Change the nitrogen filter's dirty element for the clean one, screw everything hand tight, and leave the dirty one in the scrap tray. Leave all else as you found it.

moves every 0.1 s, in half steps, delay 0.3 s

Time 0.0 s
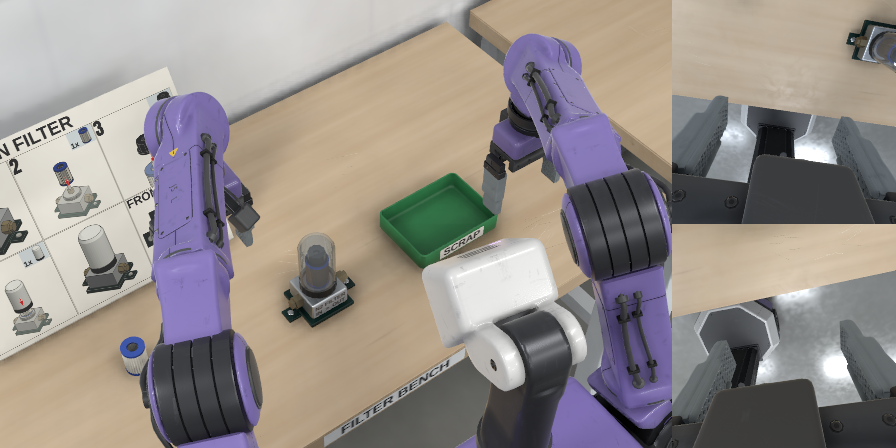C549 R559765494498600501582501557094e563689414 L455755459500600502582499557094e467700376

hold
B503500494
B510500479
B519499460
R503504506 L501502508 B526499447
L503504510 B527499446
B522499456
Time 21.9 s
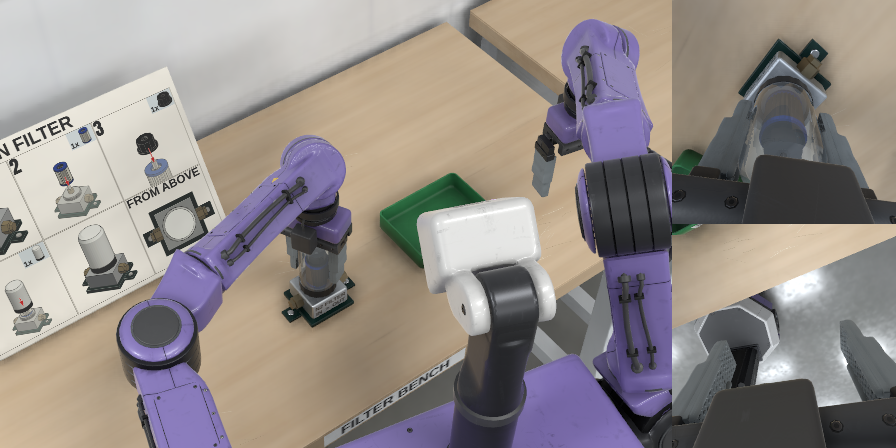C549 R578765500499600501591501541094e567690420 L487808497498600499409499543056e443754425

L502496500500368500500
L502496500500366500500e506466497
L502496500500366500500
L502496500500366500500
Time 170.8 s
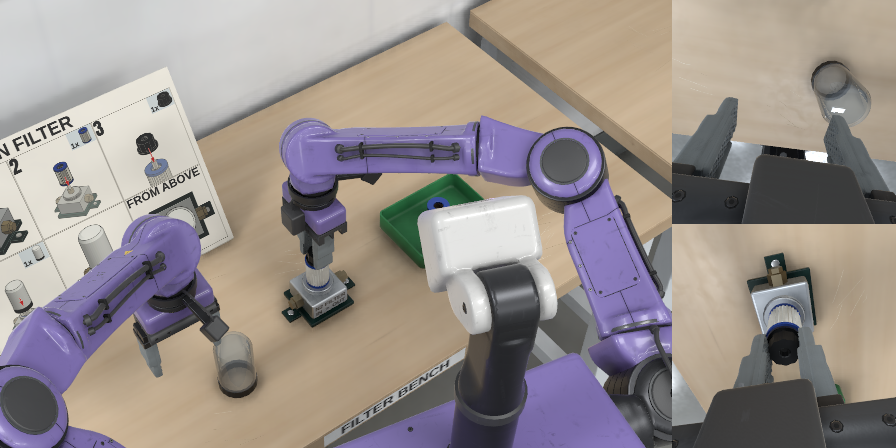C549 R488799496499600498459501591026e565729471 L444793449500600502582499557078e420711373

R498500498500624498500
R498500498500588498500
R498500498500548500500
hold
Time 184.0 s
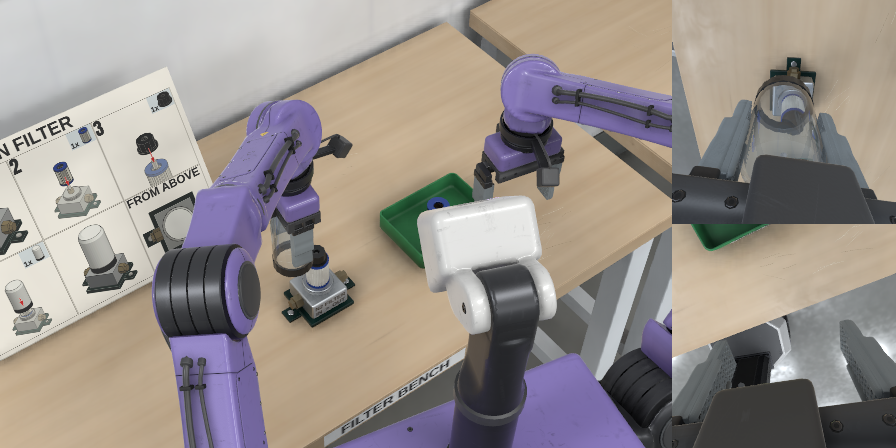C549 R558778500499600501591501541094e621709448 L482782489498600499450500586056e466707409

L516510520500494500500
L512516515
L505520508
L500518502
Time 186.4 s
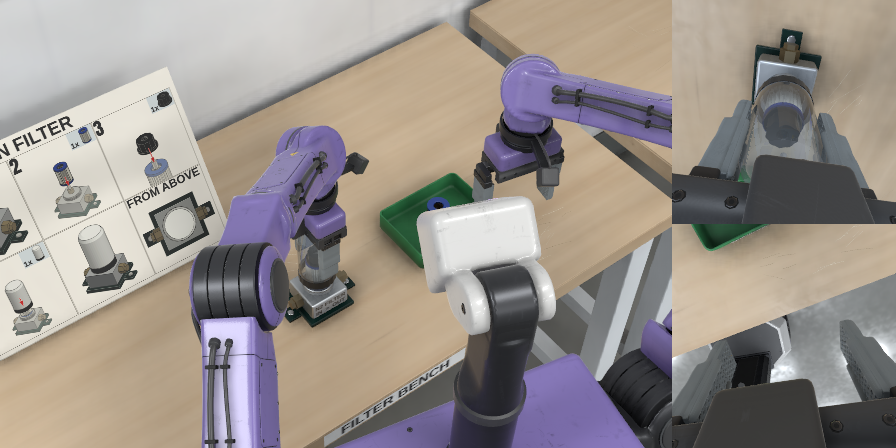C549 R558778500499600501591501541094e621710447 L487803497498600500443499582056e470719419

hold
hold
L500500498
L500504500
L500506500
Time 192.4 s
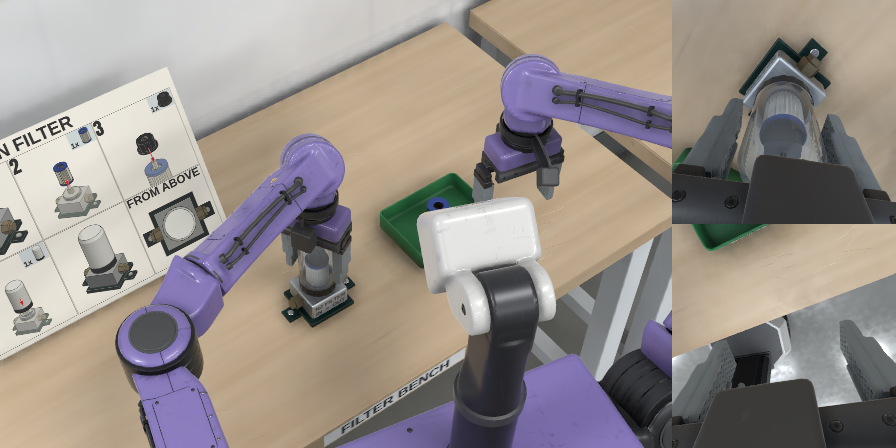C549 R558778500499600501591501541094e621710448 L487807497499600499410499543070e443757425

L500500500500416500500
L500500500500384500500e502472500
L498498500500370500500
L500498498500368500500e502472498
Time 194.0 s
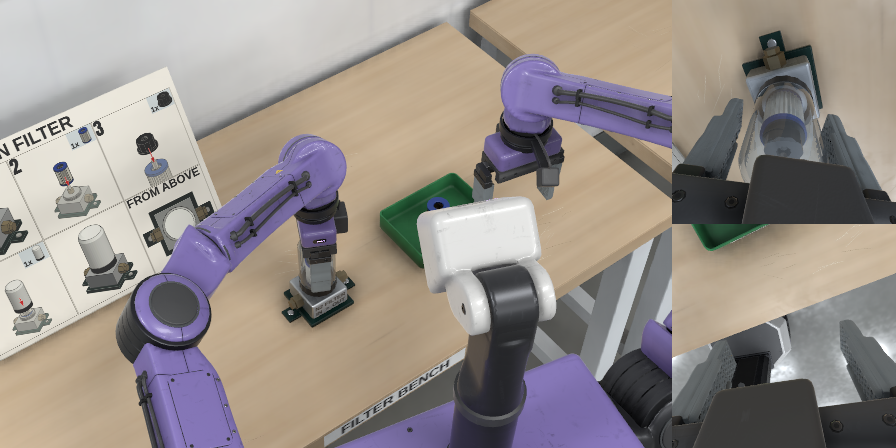C549 R558778500499600501591501541094e621710448 L487807496502600500536499407070e448738423

L500500498500366500500
L500498500500366498500
L500498500500366498500e526470495
L500498500500366500500
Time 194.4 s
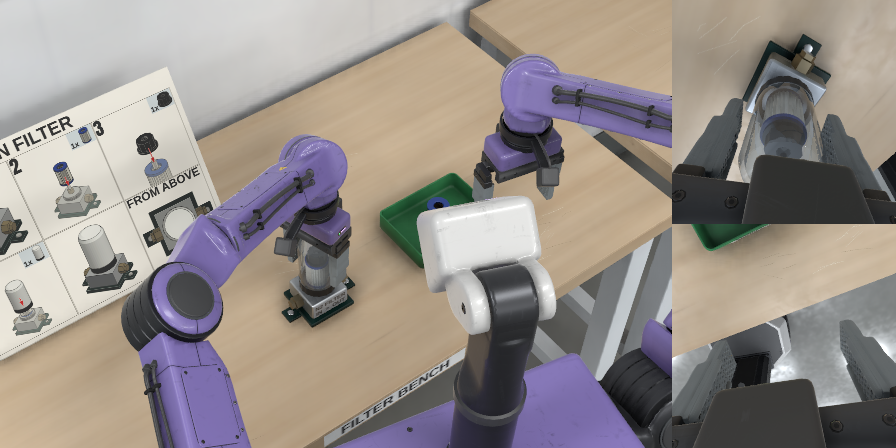C549 R558778500499600501591501541094e621710448 L487807495501600501591500458070e451733423

L500498500500368500500
L500500500500368500500e532476495
L500498500500366500500
L500500500500366500500
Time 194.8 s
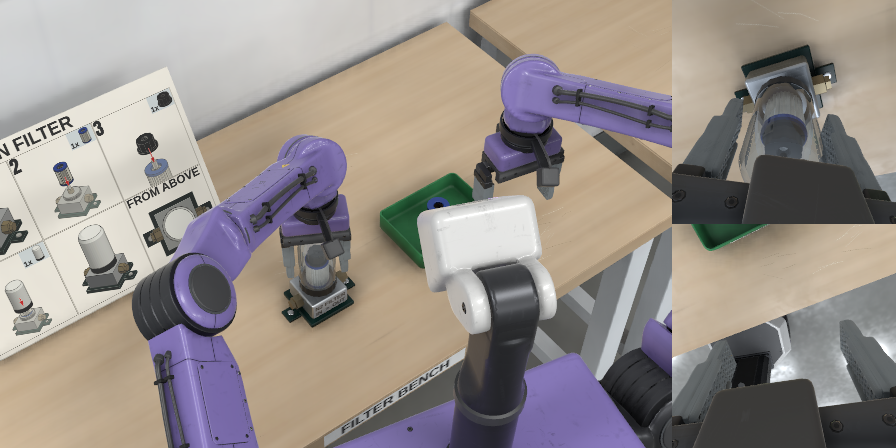C549 R558778500499600501591501541094e621710448 L488807496500600502594499533070e456728422

L498500500500366500500e536478494
L500500500500368500500
L500498500500368500500
L500500500500366500500e538484494
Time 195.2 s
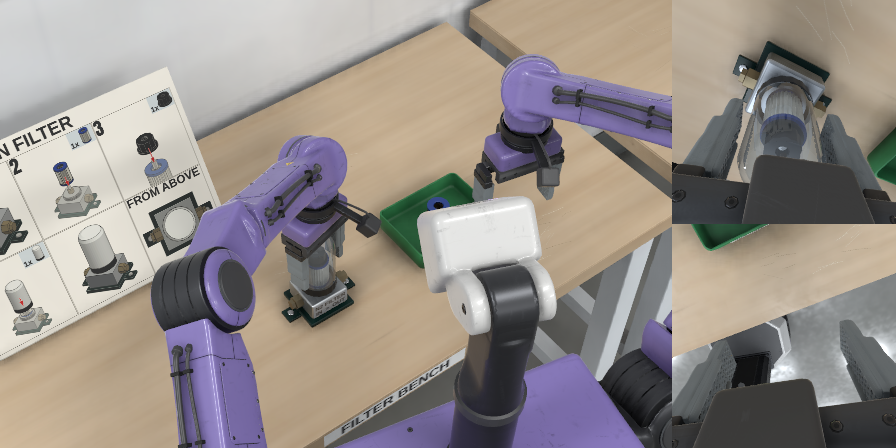C549 R558778500499600501591501541094e621710448 L488807496499600501545499589070e462724421

L500498500500374500500
L498500498500408500500
hold
hold
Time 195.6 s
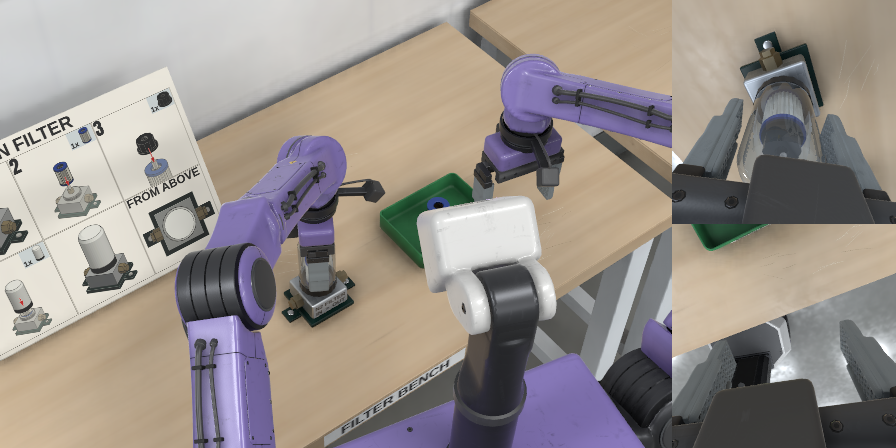C549 R558778500499600501591501541094e621710448 L488807497498600500471499596070e468721420

L500500500
hold
hold
L500500500500500500460
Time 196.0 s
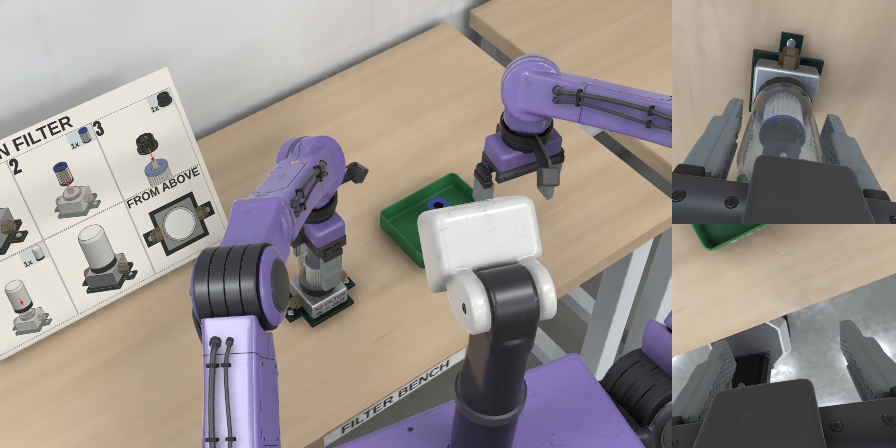C549 R558778500499600501591501541094e621710448 L487807497498600500443499582070e470720420

L500500500500500500460
L500500500500500500460
L498500500500500500490
L498500500500500500490
L498500500500500500490
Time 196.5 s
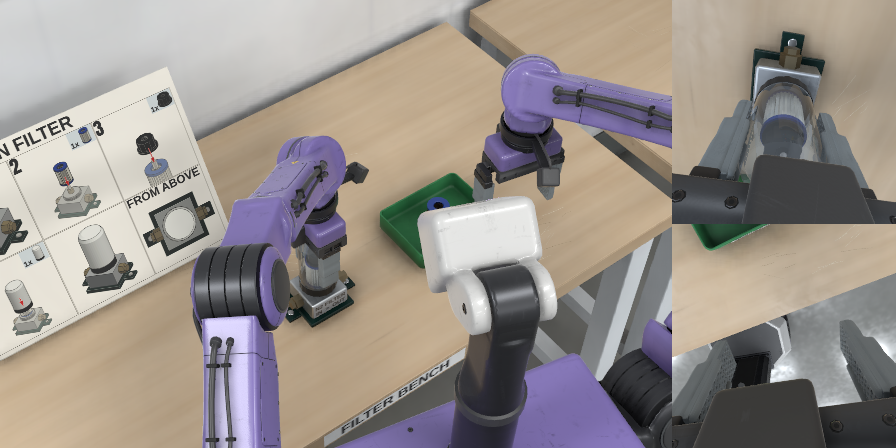C549 R559778500499600501591501541094e621710448 L488807497498600499443500582056e470721420

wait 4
L498500500500542500500
L498500500500586500500
L500500500500620500500e460514504
L500500500500630500500
L500500500500632500500
L500500500500634500500
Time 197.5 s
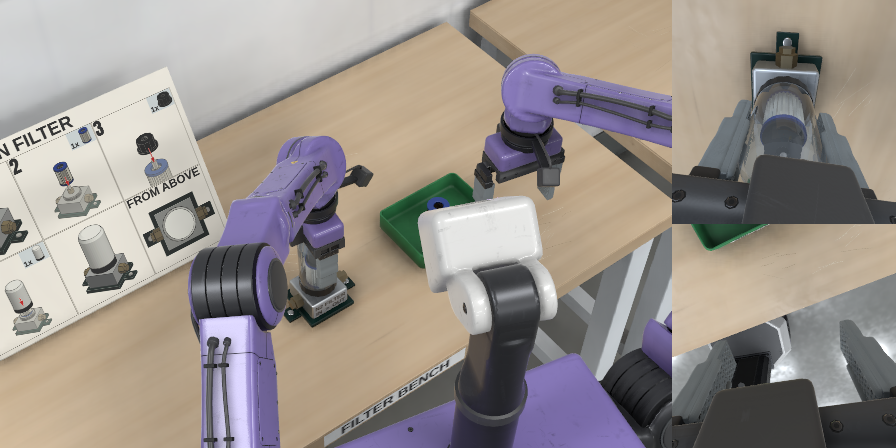C549 R559778500499600501591501541094e621710448 L488807496498600500468500595056e467721420

L500500500500634500500e460522506
L500500500500634500500
L500500500500634500500
L500500500500634500500e464530504
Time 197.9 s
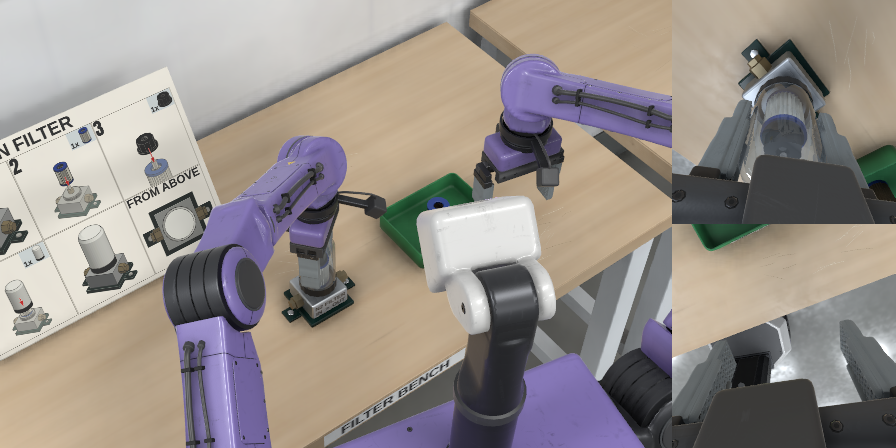C549 R558778500499600501591501541094e621710448 L488807496499600501542500591056e461724421

L500500500500634500500
L500500500500634500500
L500500500500634500500
L500500500500632500500e470532505
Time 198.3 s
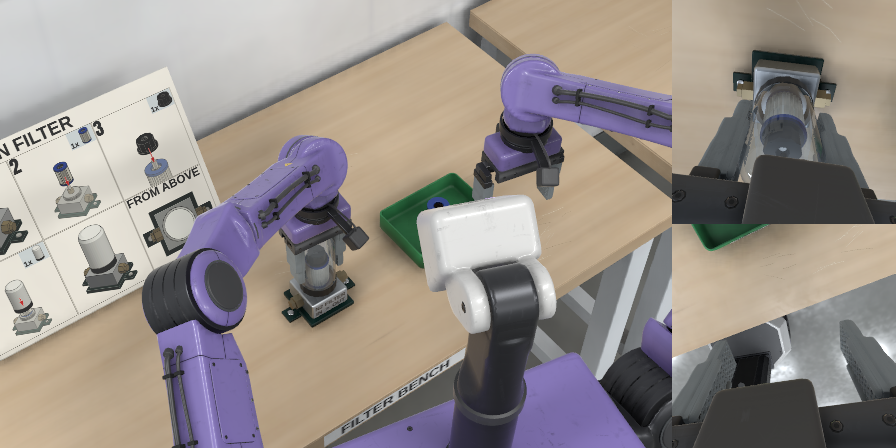C549 R558778500499600501591501541094e621710448 L488807496500600502593500536056e455729422

L500500500500632500500
L500500500500634500500
L500500500500634500500e478536504
L500500500500634500500
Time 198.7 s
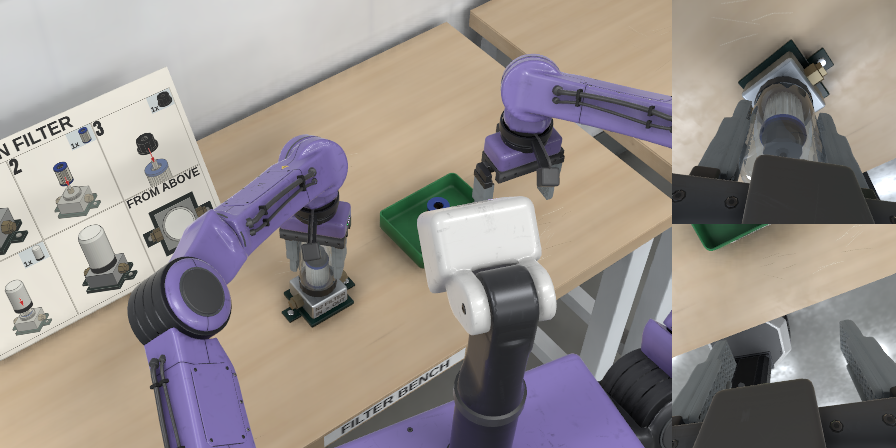C549 R558778500499600501591501541094e621710448 L487807495501600501592500461056e450734423

L498500500500634500500
L498500500500634500500e484536504
L498500500500634500500
L498500500500632500500e486538503
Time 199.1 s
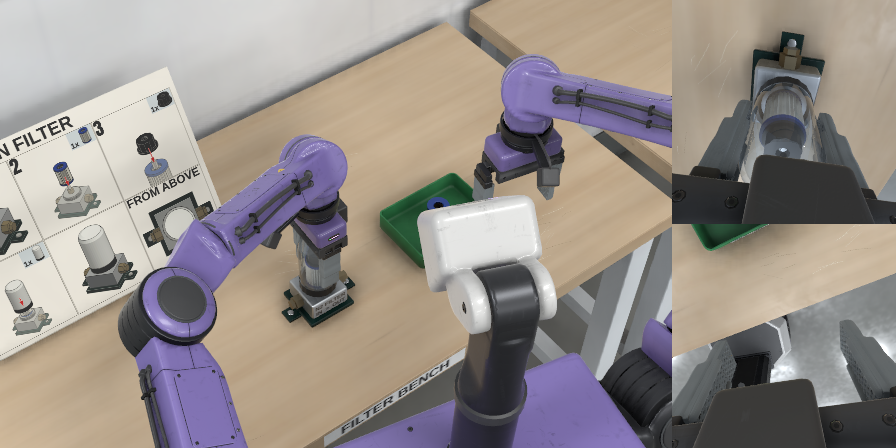C549 R558778500499600501591501541094e621710448 L487807496502600500539500408056e447739423

L498500500500632500500
L498500500500632500500e490536503
L498500500500634500500
L500500500500634500500e494538505
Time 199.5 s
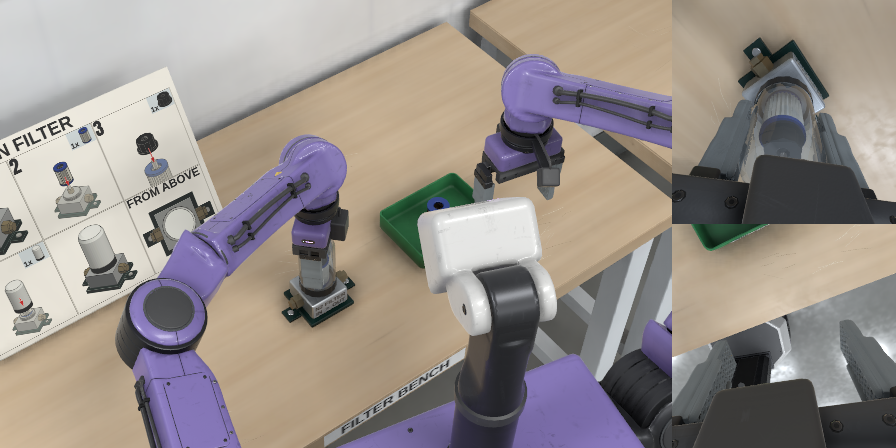C549 R558778500499600501591501541094e621710448 L487807496502600499464500407056e445745424

L500498500500634500500
L500498502500634500500
L500498502500634500500e500534502
L500498502500626500500
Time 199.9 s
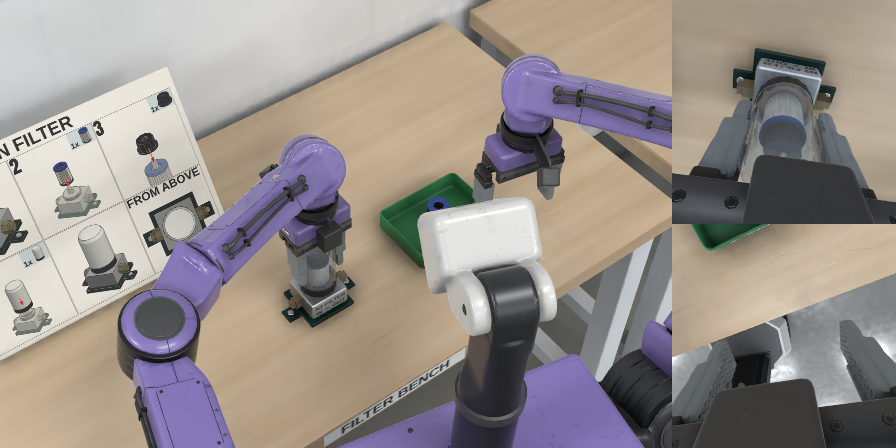C549 R558778500499600501591501541094e621710448 L487807497500600498410499457056e443751424

L498498502500592500500
hold
hold
hold
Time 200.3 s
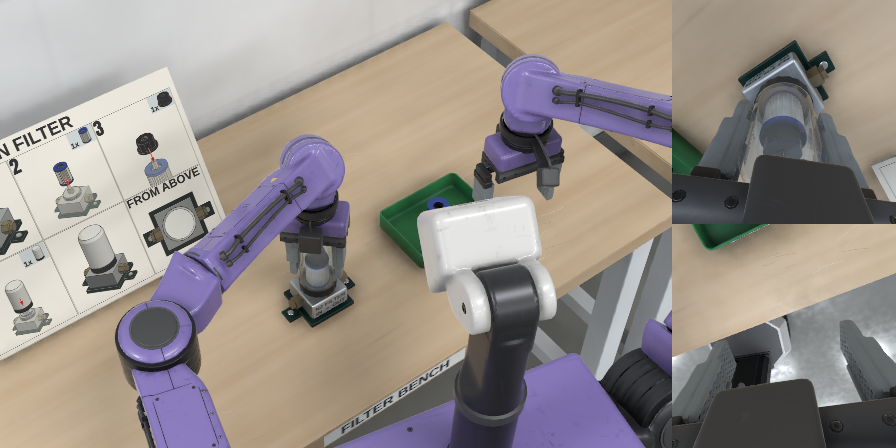C549 R558778500499600501591501541094e621710448 L487807497499600498405500530056e443756425

L500498502
hold
L500498502500500500514
hold
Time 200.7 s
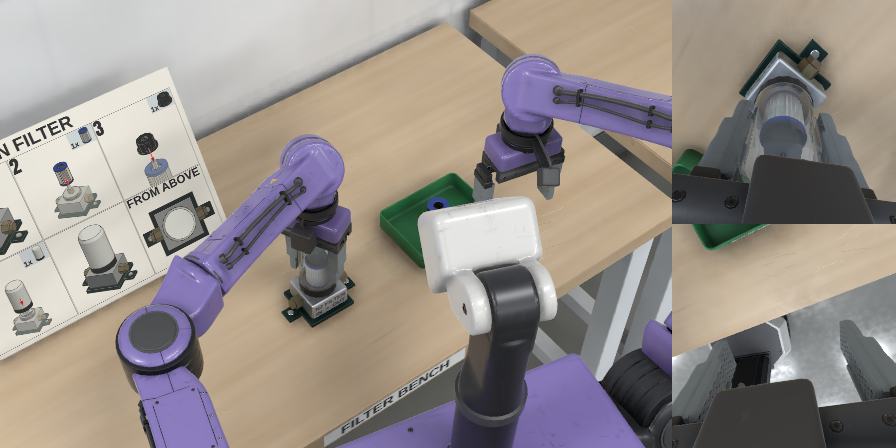C549 R558778500499600501591501541094e621710448 L487807497499600499410500543056e443757425

hold
hold
hold
hold
hold
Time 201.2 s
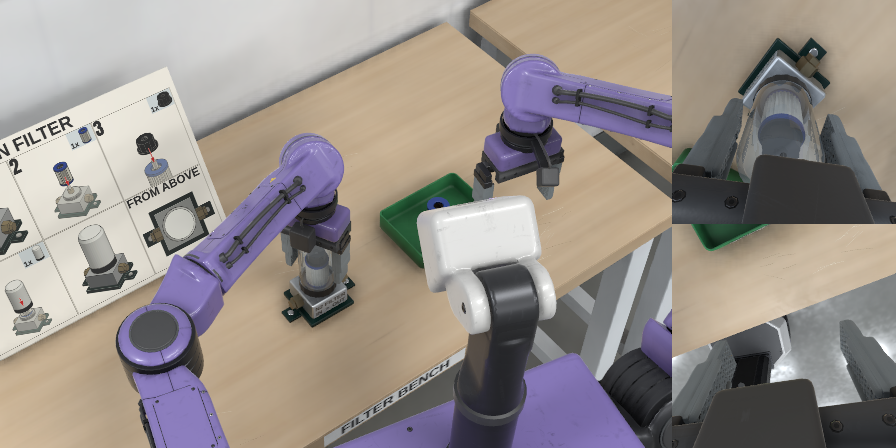C549 R558778500499600501591501541094e621710448 L487807497499600499410499543070e443756425

hold
L500500498500476500500
L500500498500436500500e500486500
L500500498500396500500
L500500500500376500500e502474500
L500498500500368500500
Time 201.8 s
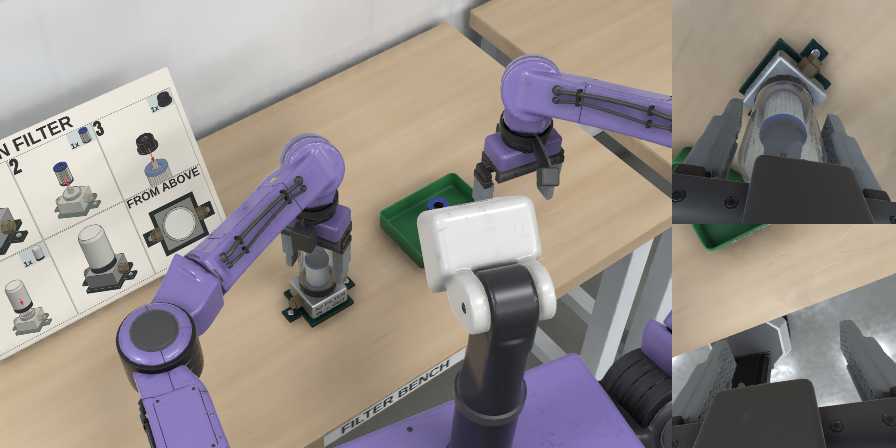C549 R558778500499600501591501541094e621710448 L487807497499600498405500532070e443755425

L500498500500366500500e504470500
L498500500500366500500
L500500500500366500500e506470497
L500500500500366500500
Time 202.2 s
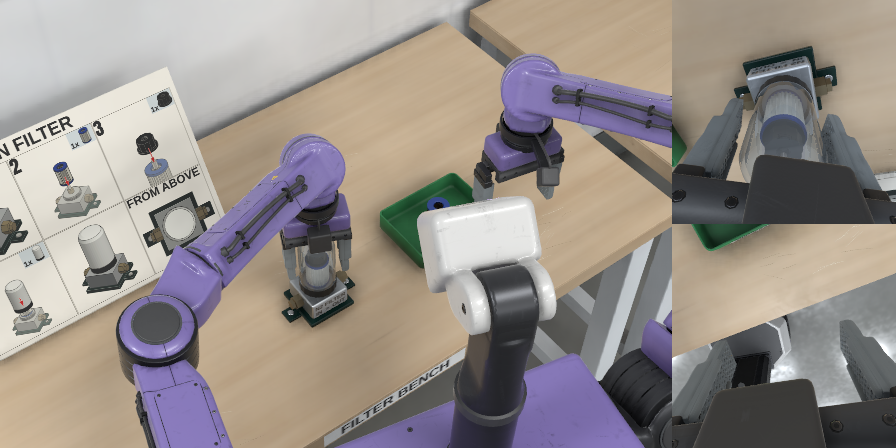C549 R558778500499600501591501541094e621710448 L487807497500600498408500461070e443750424

L500500500500366500500
L500498500500368500500e512466499
L500498500500368500500
L500498498498366500500
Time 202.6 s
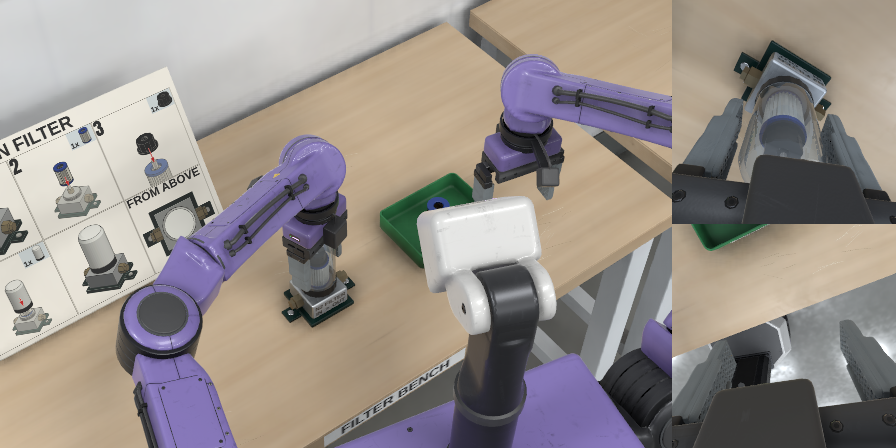C549 R558778500499600501591501541094e621710448 L487807496501600499461500408070e445745424

L498500500500366500500e516470496
L498500500500366500500
L498500500500366500500
L500498500500366500500e520468496
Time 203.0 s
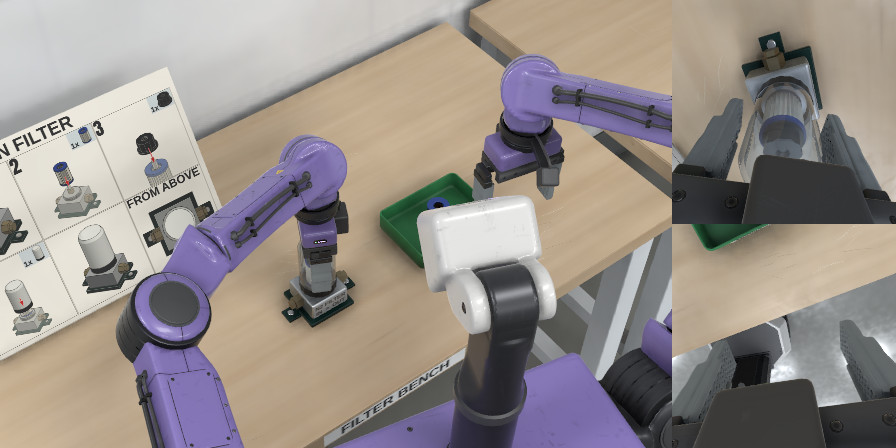C549 R558778500499600501591501541094e621710448 L487807496502600500536499407070e447739423

L500498500500366500500
L500498500500368500500
L500500500500368500500
L500500500500368500500e526472495
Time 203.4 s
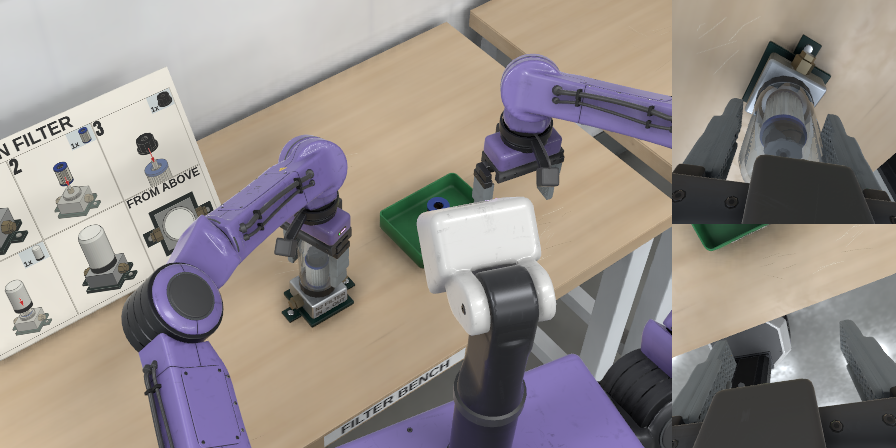C549 R558778500499600501591501541094e621710448 L487807496501600501591500458070e451734423

L500498500500366500500
L500498500500366500500
L500500498500366500500e532474495
L500500500502366500500
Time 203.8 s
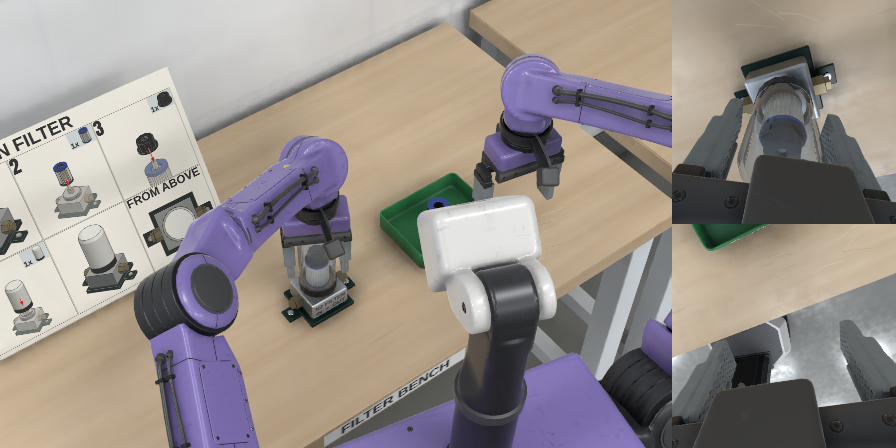C549 R558778500499600501591501541094e621710448 L488807496500600502595500532070e455729422

L500500500502366500500
L500500500500368500500
L500498500500368500500e536484494
L500498500500368500500
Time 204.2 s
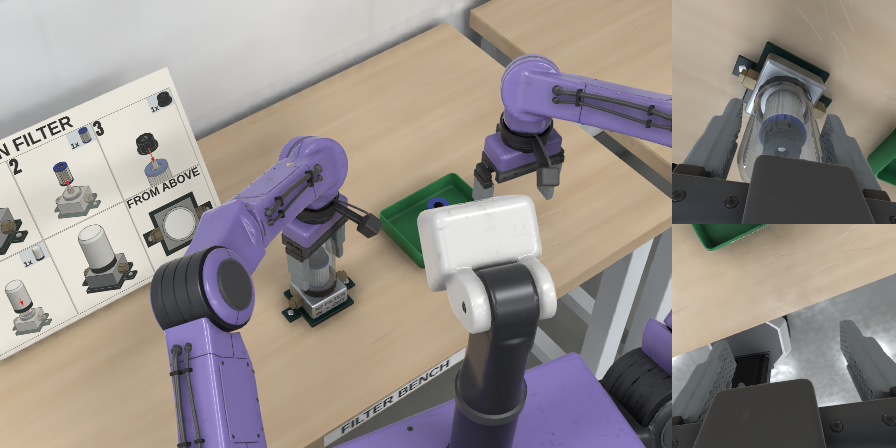C549 R558778500499600501591501541094e621710448 L488807496499600502545499589070e461724421

L500500500500366500500
L498500500500390500500
L500500500500430500500
hold
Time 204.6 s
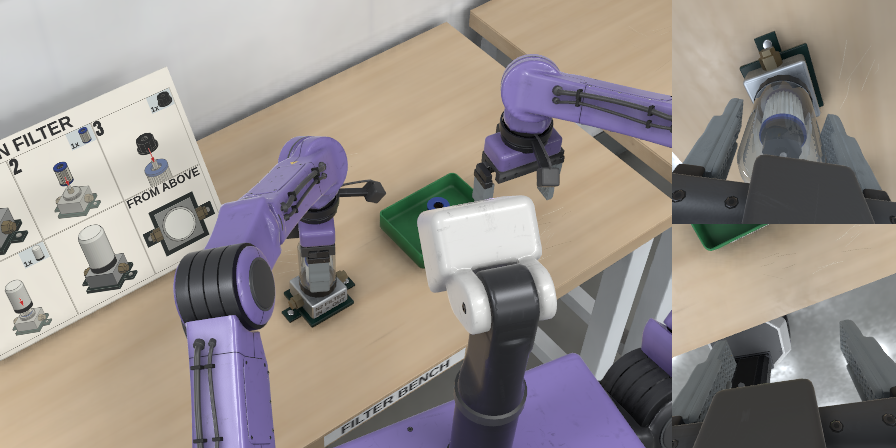C549 R558778500499600501591501541094e621710448 L488807497498600500471500596070e468722421

hold
hold
hold
L500500498500500500495
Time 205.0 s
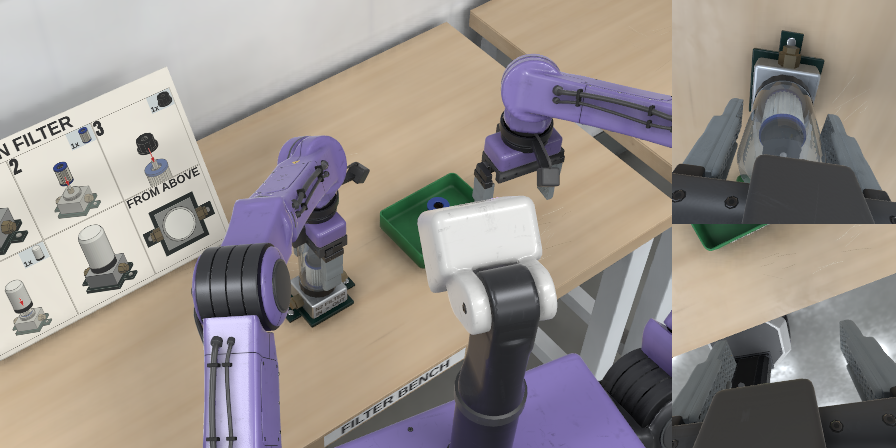C549 R558778500499600501591501541094e621710448 L488807497498600499443499582070e471721420

L500500496
hold
L500500498
hold
hold
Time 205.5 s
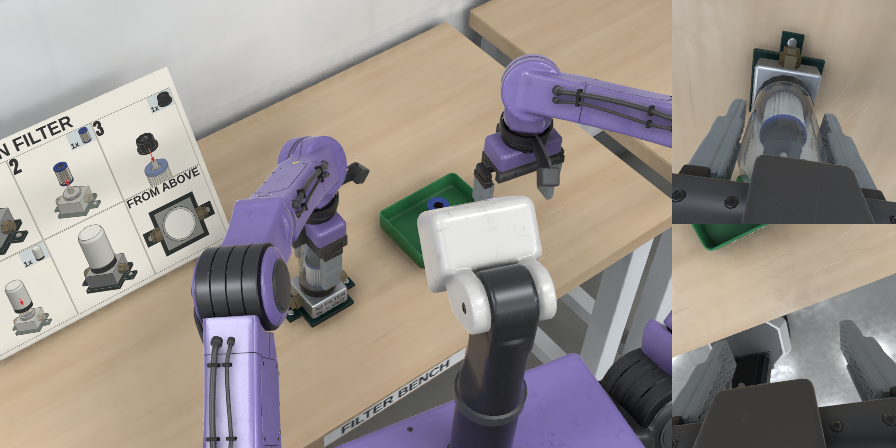C549 R558778500499600501591501541094e621710448 L488807497498600499443500582065e471721420

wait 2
L500500500500500500460
L500500500500500500460
L502500498500500500490
L502500498500500500490
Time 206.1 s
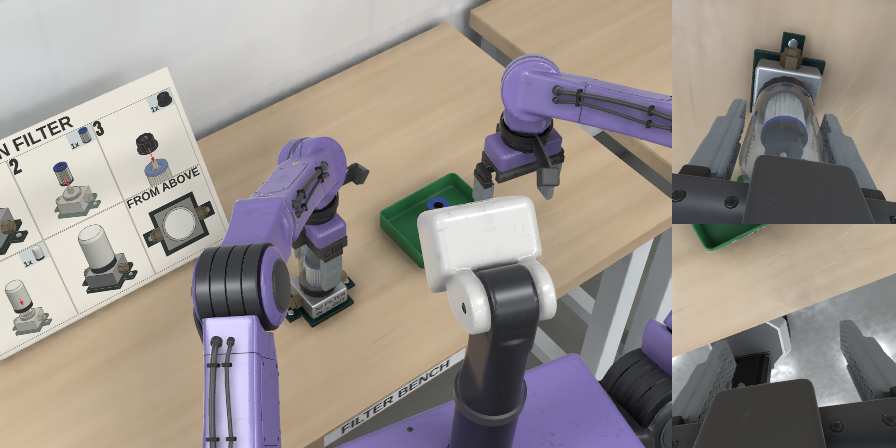C549 R558778500499600501591501541094e621710448 L487807497498600499443500582056e470721420

L502500498500500500490
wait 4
L502500498500544500500
L502500498500586500500e468510503
L500500498500622500500
L500500498500632500500
L500500498500634500500
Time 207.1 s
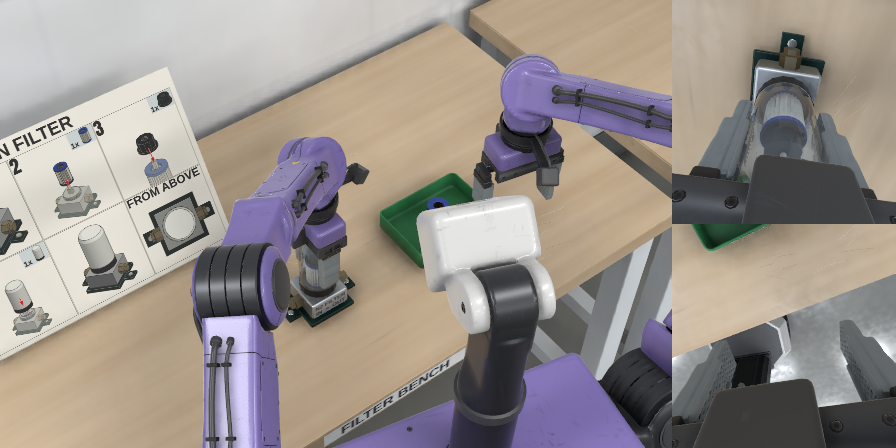C549 R558778501499600501591501541094e621710448 L488807497498600500452499588056e469721420

L500500498500634500500e458522506
L500500498500634500500
L500500498500634500500
L500500498500636500500
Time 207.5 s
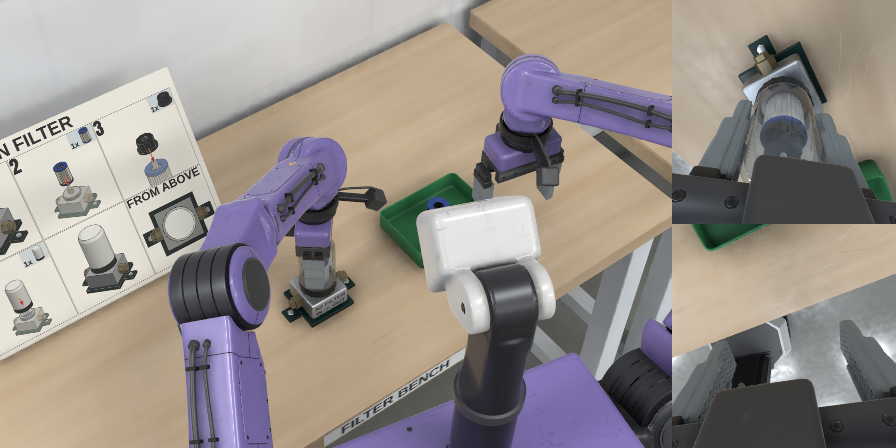C549 R558778501499600501591501541094e621710448 L488807496498600501523499597056e462724421

L500500498500636500500e462530506
L500500498500636500500
L500500498500634500500
L500500498500634500500e468532505
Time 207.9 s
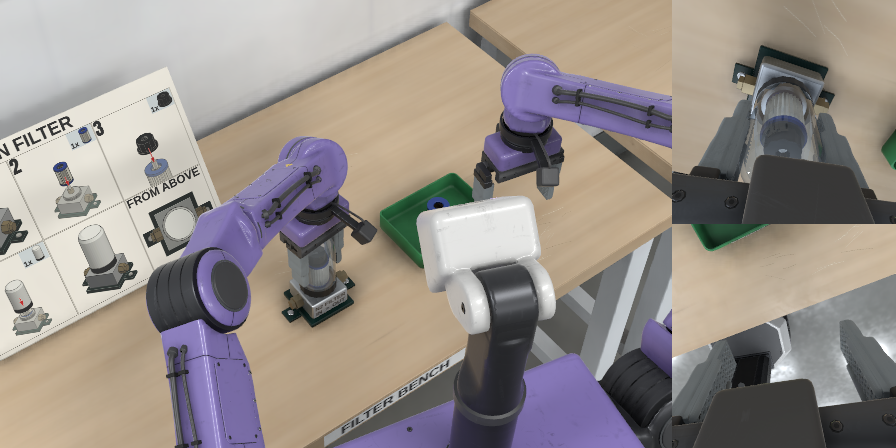C549 R558778501499600501591501541094e621710448 L488807496499600502584499554056e456728422

L500500498500634500500
L500500498500634500500
L498500498498634500500e474536505
L498500498498634500500
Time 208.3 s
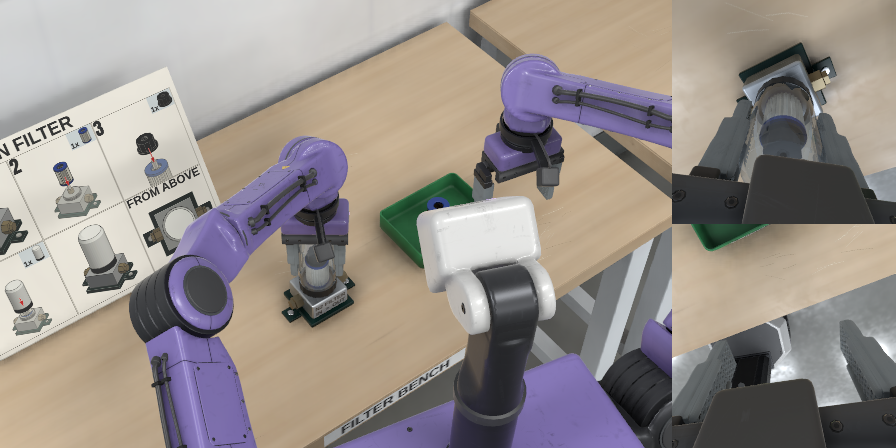C549 R558778501499600501591501541094e621710448 L487807496501600502598499480056e451733423

L498500498500634500500
L498500498500634500500e482538504
L498500498500634500500
L498500498500634500500
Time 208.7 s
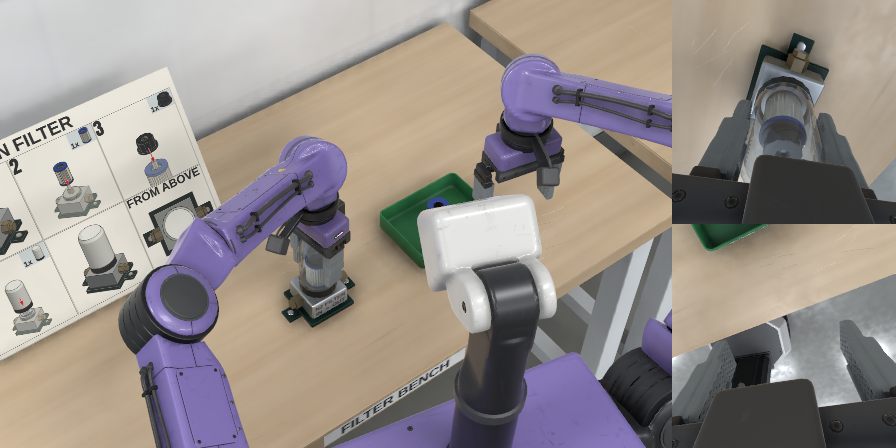C549 R558778501499600501591501541094e621709448 L487807496502600501556499417056e447738423

L498500498500634500500e488536503
L498500500500634500500
L498500500500634500500e490540503
L498500500500634500500
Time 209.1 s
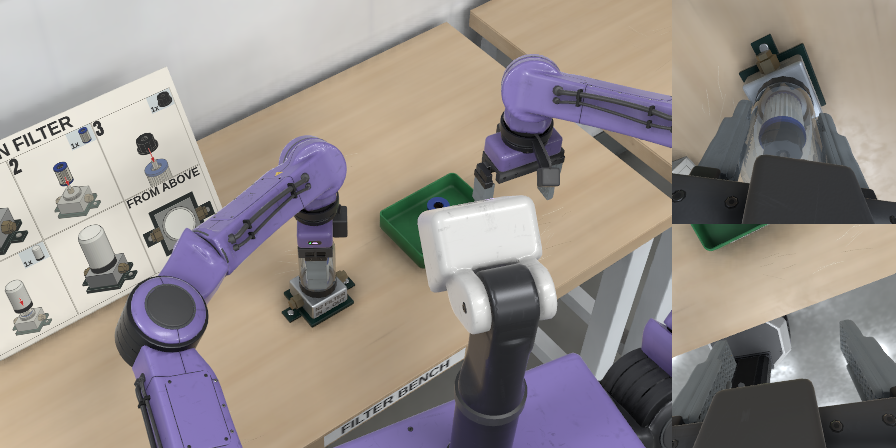C549 R559778500499600501591501541094e621710448 L487808496502600499483499401056e445744424

L498500500500634500500
L498500500500632500500e496534502
L498500500500632500500
L498500500500632500500e498538502
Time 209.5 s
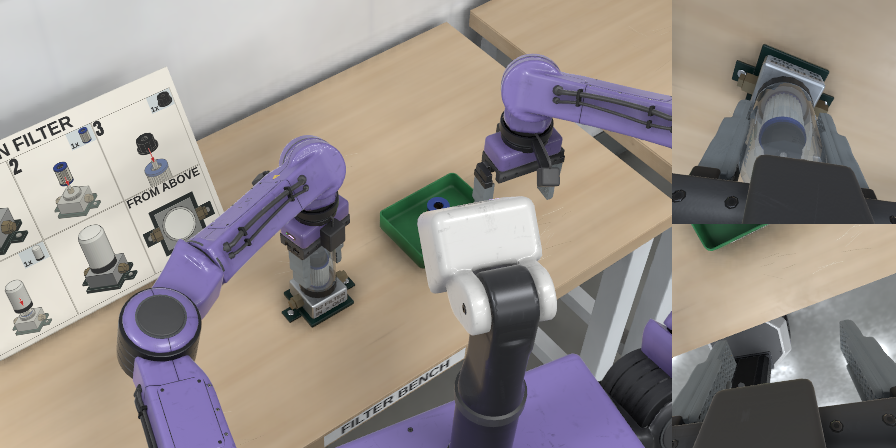C549 R558778500499600501591501541094e621710448 L487808496501600498419499441056e444750424

L498500500500626500500
L498500500500592500500
hold
L498500500500518500500
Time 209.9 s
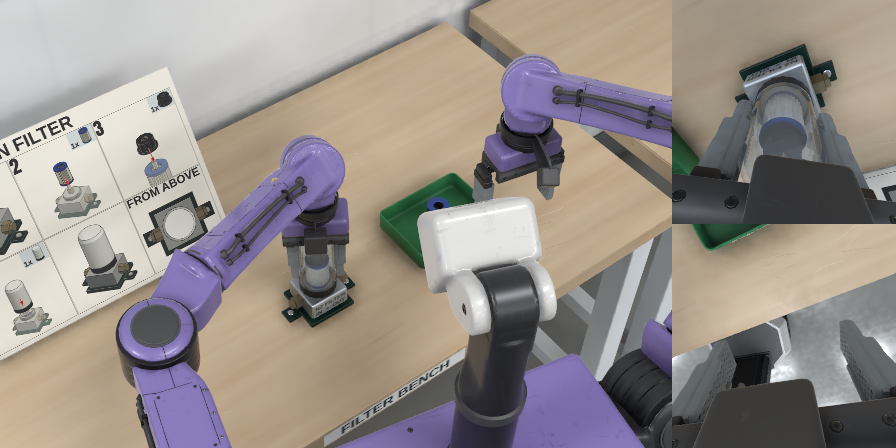C549 R558778500499600501591501541094e621710448 L487808497499600498401499513056e443756425

hold
hold
hold
L498500500500498500514
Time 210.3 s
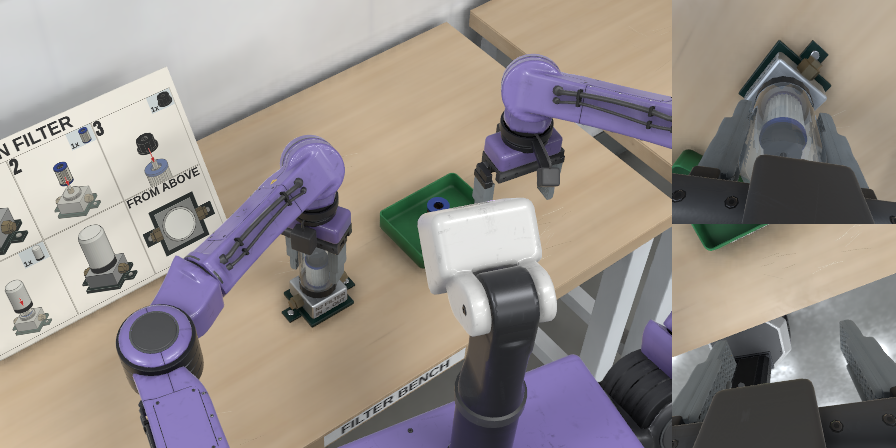C549 R559778500499600501591501541094e621710448 L487808497499600498410499543056e443757425

hold
L500500500
hold
hold
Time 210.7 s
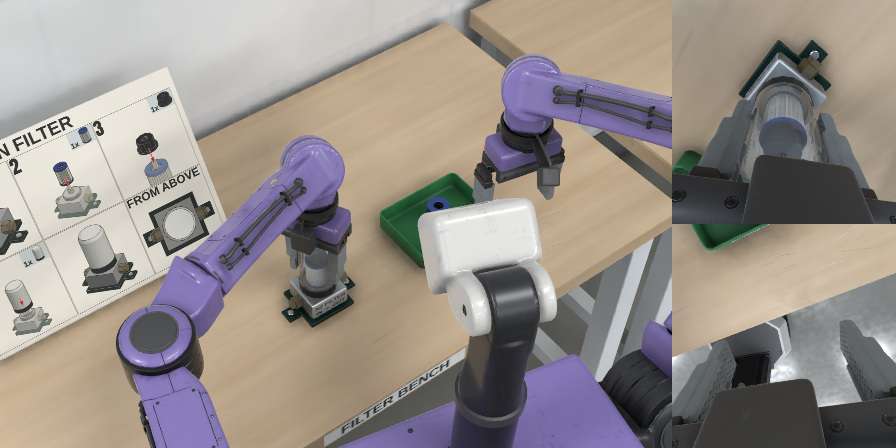C549 R558778500499600501591501541094e621710448 L487808497498600498410499543070e443757425

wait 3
L500500500500478500500
L500500500500436500500e500488500
L500498500500398500500
L500498500500374500500e502472500
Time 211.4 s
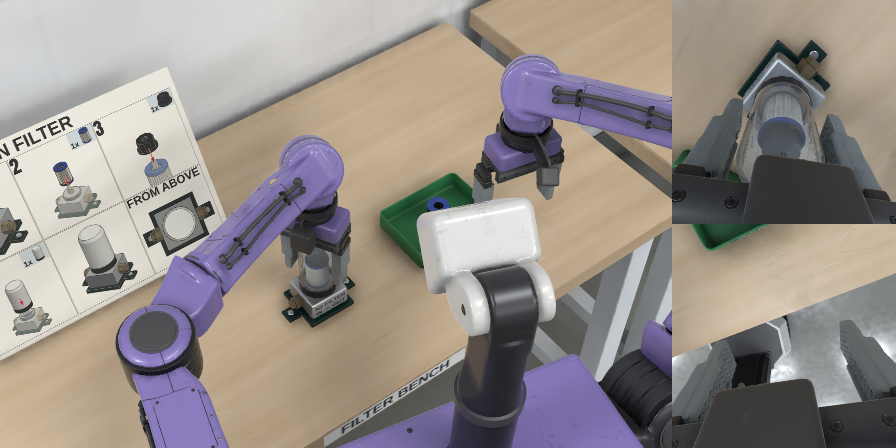C549 R558778500499600501591501541094e621710448 L487808497499600498409499541070e443757425

L500498500500366500500
L500500500500364500500e504470498
L500498500500366502500
L500500500500366502500e506468497
